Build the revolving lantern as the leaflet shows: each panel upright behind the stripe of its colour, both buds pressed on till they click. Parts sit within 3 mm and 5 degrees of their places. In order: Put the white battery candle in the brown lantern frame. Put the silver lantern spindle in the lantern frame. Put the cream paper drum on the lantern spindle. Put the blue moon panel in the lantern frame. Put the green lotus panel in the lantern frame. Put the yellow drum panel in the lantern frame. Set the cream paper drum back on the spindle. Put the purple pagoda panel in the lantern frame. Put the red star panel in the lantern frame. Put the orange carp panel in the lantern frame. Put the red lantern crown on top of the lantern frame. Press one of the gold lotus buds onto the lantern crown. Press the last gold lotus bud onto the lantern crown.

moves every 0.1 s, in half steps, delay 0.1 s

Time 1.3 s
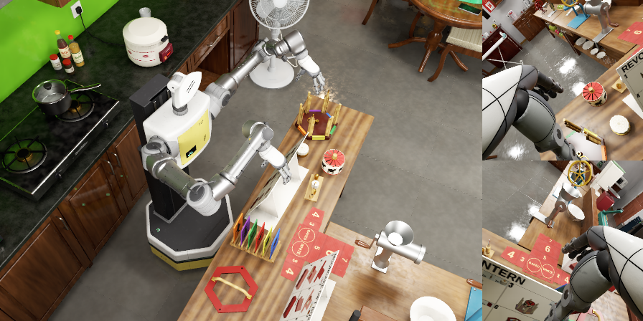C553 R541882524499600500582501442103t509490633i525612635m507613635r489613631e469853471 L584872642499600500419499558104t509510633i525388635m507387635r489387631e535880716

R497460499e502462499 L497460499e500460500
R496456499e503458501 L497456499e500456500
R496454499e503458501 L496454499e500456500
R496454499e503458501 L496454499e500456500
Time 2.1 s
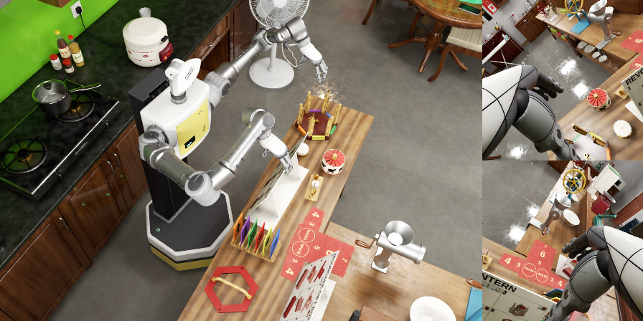C553 R541864524499600500582501442103t509490633i525612635m507613635r489613631e469836471 L585854642499600500419500558104t509510633i525388635m507387635r489387631e535862716

R496452499e503456501 L496452499e500452500
R496452499e503456501 L496452499e500452500
R496452499e503456501 L496452499e500452500
R496454499e503456501 L496452499e500452500
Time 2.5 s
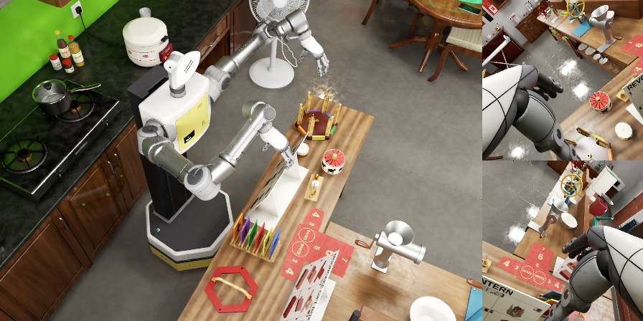C553 R541854524499600500582501442103t509490633i525612635m507613635r489613631e469826472 L585844642499600500419500558104t509510633i525388635m507387635r489387631e535853716

R496452499e503456501 L497452499e500452500
R497450499e503454501 L497450499e500450500
R497452499e503456501 L496450499e500452500
R496454499e503456501 L496452499e500454500
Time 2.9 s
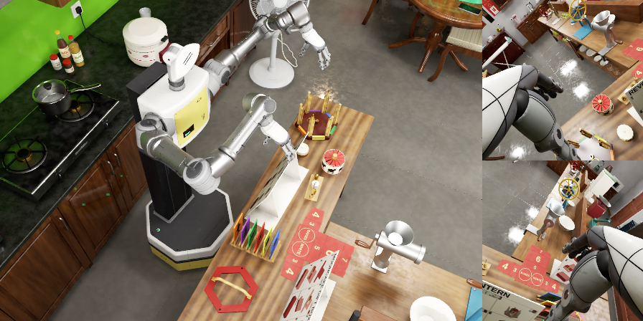C553 R541844523499600500582501442103t509490633i525612635m507613635r489613631e469816471 L585835642499600500419499558104t509510633i525388635m507387635r489387631e535843716

R496454499e503456501 L496454499e500454500
R496452499e503456501 L496452499e500452500
R496450499e503456501 L496450499e500450500
R496452499e503456501 L496450499e500452500
